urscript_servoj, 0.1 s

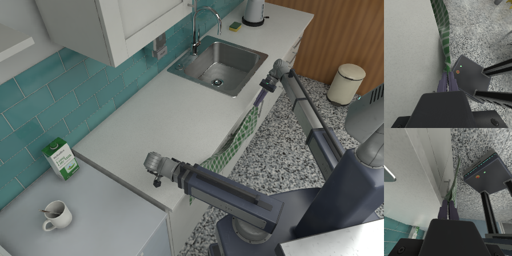R joints 6 171 174 32 -109 54, 726 -124 47, -27 54 -80, -83 -55 -9, 3. L joints 49 10 7 32 -110 -95, 359 346 49, 15 -59 -79, -80 -54 25, 3. Torso joints 658. Camera -328 482 1123, 66 -15 -74, -22 -98 0
servoj([0.1101, 0.171, 0.174, 0.5638, -1.9049, 0.9487]) # right
rq_move(246) # right
servoj([0.8600, 0.010, 0.007, 0.5632, -1.9271, -1.6495]) # left
rq_move(246) # left
set_torso([0.658])

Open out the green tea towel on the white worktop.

servoj([0.0255, 0.169, 0.171, 0.5591, -1.9057, 0.9895]) # right
rq_move(255) # right
servoj([0.9797, 0.023, 0.019, 0.5505, -1.9225, -1.7699]) # left
rq_move(255) # left
